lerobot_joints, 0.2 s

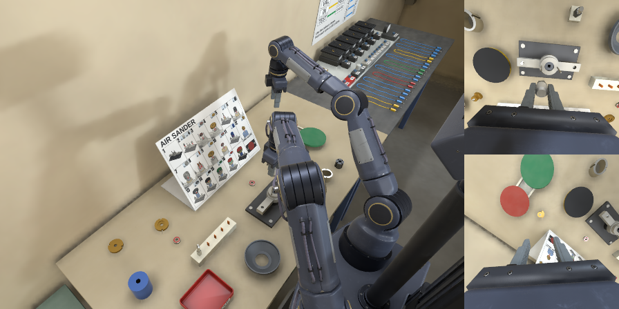R joints 9 45 8 29 -27 104 -57, 597 -378 241, 0 0 -100, -72 70 0, 48. L joints -47 49 -1 71 -16 74 52, 432 -135 150, 4 0 -100, 0 100 0, 24. Torso joints 480. Base. Camera 89 508 969, 44 -54 -72, -77 -63 -1
{"right_j1.pos": 9.2, "right_j2.pos": 45.1, "right_j3.pos": 8.1, "right_j4.pos": 28.7, "right_j5.pos": -26.8, "right_j6.pos": 103.5, "right_j7.pos": -56.6, "right_grip.pos": 43, "left_j1.pos": -47.1, "left_j2.pos": 48.8, "left_j3.pos": -0.7, "left_j4.pos": 71.2, "left_j5.pos": -15.7, "left_j6.pos": 73.7, "left_j7.pos": 52.3, "left_grip.pos": 21, "t1.pos": 480.0, "forward.pos": 0.0, "left.pos": 0.0, "turn_left.pos": 0.0}

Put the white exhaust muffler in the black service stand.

{"right_j1.pos": 9.1, "right_j2.pos": 45.2, "right_j3.pos": 8.1, "right_j4.pos": 28.4, "right_j5.pos": -26.9, "right_j6.pos": 103.7, "right_j7.pos": -56.6, "right_grip.pos": 43, "left_j1.pos": -50.2, "left_j2.pos": 52.7, "left_j3.pos": 1.6, "left_j4.pos": 66.5, "left_j5.pos": -16.1, "left_j6.pos": 75.6, "left_j7.pos": 56.9, "left_grip.pos": 12, "t1.pos": 479.4, "forward.pos": 0.0, "left.pos": 0.0, "turn_left.pos": 0.0}
